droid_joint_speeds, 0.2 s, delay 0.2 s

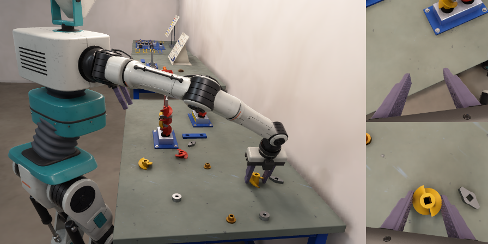R joints 70 80 -104 57 -44 55 -86, 419 -607 21, 31 29 -91, 69 -73 0, 54. L joints 90 56 -104 113 -95 52 -1, 466 153 119, 22 -37 -90, -86 -51 0, 67. Torso joints 364. Base. Camera -541 -990 629, 74 57 -37, 62 -78 5

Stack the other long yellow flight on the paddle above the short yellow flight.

[0.36, 0.24, 0.17, 0.72, -0.70, 0.04, 0.91, 0.66, 0.00, -0.01, 0.00, -0.01, 0.00, 0.00, 0.00, 0.47, 0.000, 0.000, 0.000, 0.00]
